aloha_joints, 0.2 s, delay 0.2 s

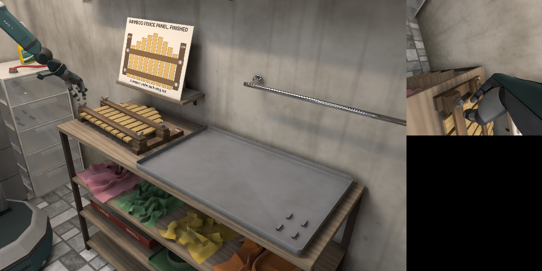R joints -63 27 118 -4 -54, 325 473 115, 53 -3 -85, -23 96 -17, 9, tips 15 29 125, 15 64 126, 6 44 74. Torso joints 618. Base. Camera 1682 -251 650, -57 68 -46, 77 64 0
[-1.094, 0.470, 2.062, -0.065, -0.936, 0.10, 0.015, 0.029, 0.125, 0.015, 0.064, 0.126, 0.006, 0.044, 0.074, 0.618, 0.000, 0.000, 0.000]

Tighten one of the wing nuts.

[-1.092, 0.508, 2.070, -0.120, -0.940, 0.10, 0.015, 0.029, 0.125, 0.016, 0.064, 0.125, 0.006, 0.043, 0.074, 0.618, 0.000, 0.000, 0.000]
